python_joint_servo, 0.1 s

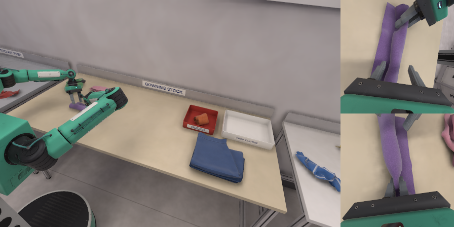R joints 107 25 -124 99 -95 36 -14, 653 -39 19, 34 35 -87, 93 -3 35, 11. L joints 96 23 -107 64 -48 85 -53, 666 100 63, -38 -34 -86, -92 3 39, 64. Torso joints 532. Base. Camera -236 -860 901, 76 18 -62, 29 -96 7
right.servo_j([1.869, 0.443, -2.157, 1.731, -1.651, 0.626, -0.251])
right.gripper.move(0.011)
left.servo_j([1.681, 0.393, -1.867, 1.112, -0.840, 1.490, -0.920])
left.gripper.move(0.064)
torso.move(0.532)
base.move(0.000, 0.000, 0.000)

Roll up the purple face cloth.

right.servo_j([1.868, 0.442, -2.158, 1.730, -1.654, 0.626, -0.249])
right.gripper.move(0.008)
left.servo_j([1.709, 0.438, -1.868, 1.215, -0.910, 1.376, -0.903])
